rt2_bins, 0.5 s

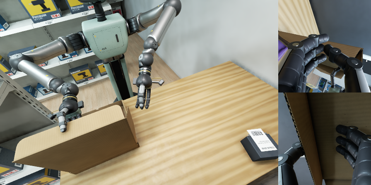R 784 -281 396, 100 0 -1, -1 1 -100, 52, tips 0 -39 146, 23 30 146, 0 30 146, -23 30 146. L 746 16 342, 79 -45 -42, 36 -21 91, 0, tips 0 6 144, 23 -2 145, 0 -7 147, -23 -2 145. Base. Camera 1073 -59 805, -65 15 -74, 35 93 -12

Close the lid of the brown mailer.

0 128 127 119 128 137 128 184 128 134 127 128 128 128 128 128 128 128 128 128 128 128 128 128 128 128 255 128 128 128 128 128 128 128 128 128 128 128 128 128 128 128
